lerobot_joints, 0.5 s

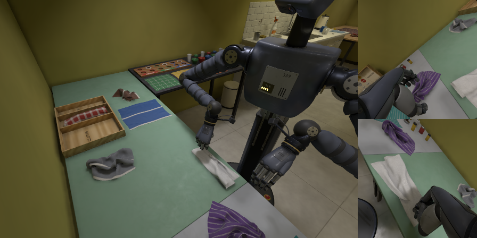R joints 10 56 -60 138 10 -74 61, 305 -173 38, -14 -3 -99, 97 21 -14, 0, tips 21 44 80, 17 48 125, 6 44 75, -10 40 66, -22 38 60. L joints 28 45 -51 143 17 -87 54, 403 121 177, 13 -4 -99, -96 25 -14, 60, tips 15 -9 124, 21 -84 125, 4 -84 125, -13 -85 122, -28 -87 109. Torso joints 759. Base. Camera 890 148 732, -59 -53 -61, -68 74 2
{"right_j1.pos": 10.2, "right_j2.pos": 56.4, "right_j3.pos": -59.5, "right_j4.pos": 137.5, "right_j5.pos": 9.8, "right_j6.pos": -73.9, "right_j7.pos": 61.2, "right_grip.pos": 0, "right_thumb_x.pos": 20.8, "right_thumb_y.pos": 44.2, "right_thumb_z.pos": 80.4, "right_index_x.pos": 17.2, "right_index_y.pos": 47.8, "right_index_z.pos": 124.5, "right_middle_x.pos": 6.3, "right_middle_y.pos": 43.7, "right_middle_z.pos": 74.6, "right_ring_x.pos": -9.8, "right_ring_y.pos": 40.0, "right_ring_z.pos": 66.2, "right_little_x.pos": -21.9, "right_little_y.pos": 38.4, "right_little_z.pos": 59.8, "left_j1.pos": 27.7, "left_j2.pos": 45.4, "left_j3.pos": -51.3, "left_j4.pos": 143.2, "left_j5.pos": 16.6, "left_j6.pos": -86.9, "left_j7.pos": 54.4, "left_grip.pos": 62, "left_thumb_x.pos": 15.2, "left_thumb_y.pos": -9.4, "left_thumb_z.pos": 124.1, "left_index_x.pos": 21.2, "left_index_y.pos": -84.0, "left_index_z.pos": 125.5, "left_middle_x.pos": 4.0, "left_middle_y.pos": -84.1, "left_middle_z.pos": 125.2, "left_ring_x.pos": -12.7, "left_ring_y.pos": -84.7, "left_ring_z.pos": 121.8, "left_little_x.pos": -27.6, "left_little_y.pos": -87.2, "left_little_z.pos": 109.5, "t1.pos": 758.7, "forward.pos": 0.0, "left.pos": 0.0, "turn_left.pos": 0.0}

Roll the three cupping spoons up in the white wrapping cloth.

{"right_j1.pos": 9.2, "right_j2.pos": 58.1, "right_j3.pos": -58.6, "right_j4.pos": 137.0, "right_j5.pos": 9.8, "right_j6.pos": -72.5, "right_j7.pos": 62.8, "right_grip.pos": 0, "right_thumb_x.pos": 21.1, "right_thumb_y.pos": 44.4, "right_thumb_z.pos": 80.3, "right_index_x.pos": 17.1, "right_index_y.pos": 47.6, "right_index_z.pos": 124.6, "right_middle_x.pos": 6.4, "right_middle_y.pos": 43.5, "right_middle_z.pos": 75.0, "right_ring_x.pos": -9.8, "right_ring_y.pos": 40.0, "right_ring_z.pos": 66.4, "right_little_x.pos": -21.7, "right_little_y.pos": 38.5, "right_little_z.pos": 60.1, "left_j1.pos": 27.7, "left_j2.pos": 45.4, "left_j3.pos": -51.3, "left_j4.pos": 143.2, "left_j5.pos": 16.6, "left_j6.pos": -86.9, "left_j7.pos": 54.4, "left_grip.pos": 62, "left_thumb_x.pos": 15.3, "left_thumb_y.pos": -9.4, "left_thumb_z.pos": 124.2, "left_index_x.pos": 21.3, "left_index_y.pos": -84.4, "left_index_z.pos": 125.4, "left_middle_x.pos": 4.1, "left_middle_y.pos": -83.9, "left_middle_z.pos": 125.1, "left_ring_x.pos": -12.6, "left_ring_y.pos": -84.7, "left_ring_z.pos": 121.8, "left_little_x.pos": -27.1, "left_little_y.pos": -86.4, "left_little_z.pos": 109.5, "t1.pos": 758.8, "forward.pos": 0.0, "left.pos": 0.0, "turn_left.pos": 0.0}
